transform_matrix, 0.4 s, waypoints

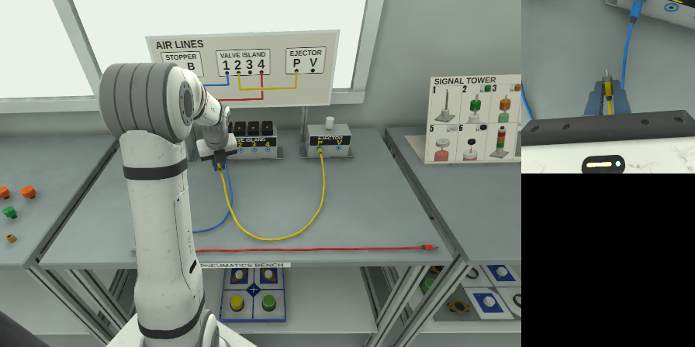R 521 275 88, 19 23 -95, 77 -64 0, 13. Base. Camera -14 -224 648, 65 41 -64, 51 -86 -4
matrix: 0.609 0.770 0.189 0.521 0.734 -0.638 0.233 0.275 0.300 -0.004 -0.954 0.088; gripper: 0.013
base: 0.000 0.000 0.000

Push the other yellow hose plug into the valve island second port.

matrix: 0.775 0.583 0.245 0.600 0.557 -0.813 0.173 0.261 0.300 0.003 -0.954 0.077; gripper: 0.000
base: 0.000 0.000 0.001
